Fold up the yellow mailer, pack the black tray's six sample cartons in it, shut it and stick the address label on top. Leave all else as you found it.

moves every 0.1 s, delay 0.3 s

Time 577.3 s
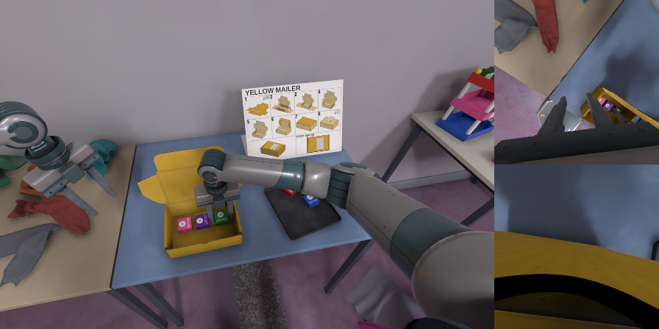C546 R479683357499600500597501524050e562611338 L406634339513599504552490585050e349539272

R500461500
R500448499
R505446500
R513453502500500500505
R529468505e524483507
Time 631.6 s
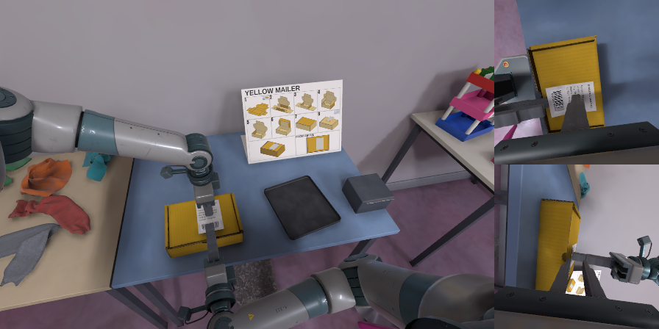C546 R474659335476513596497401513039e570649296 L471666353499600499476501597000e404555322

R535484477e533502478 L499487500500500500530
R548482498e546490499 L500487500
R555484510e556481509 L500492500500500500540
R550487513e551480511 L500496499500500500540
R537489510 L501499499500500500536
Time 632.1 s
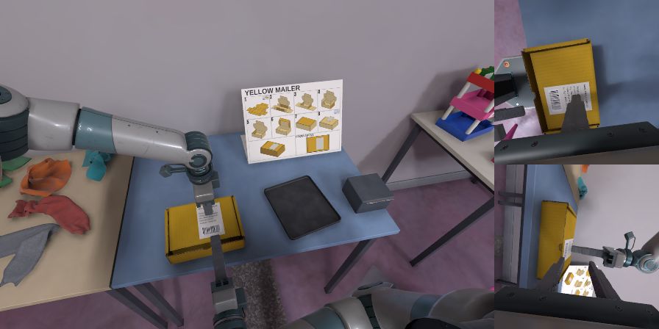C546 R484653321476515596496401515060e582652283 L470663352499600499476500597016e403553322

R520493505 L501503497
L501507496
L500511496
L500513498
R500500499 L500510498
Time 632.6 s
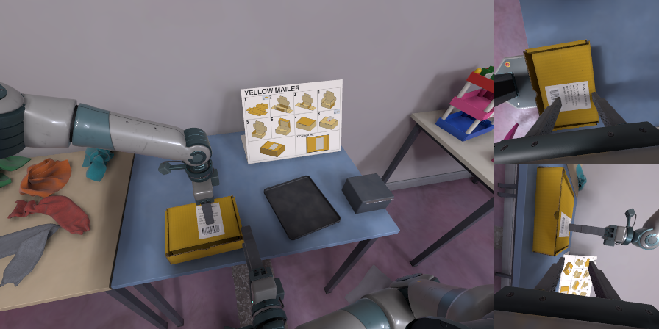C546 R501648325476515596496401515060e597646286 L470663352499600499476501597076e403553321

L500506498
L500505496
L501504494
L501504491
L502504490
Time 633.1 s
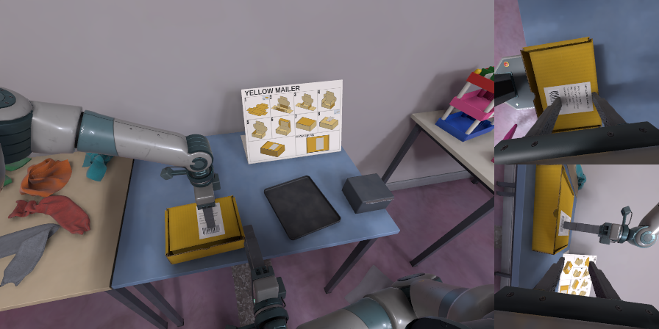C546 R501648326476515596496401514060e597646286 L471666352499600500476500597076e403555322

L502504490
L501504491
L501504493
hold
hold
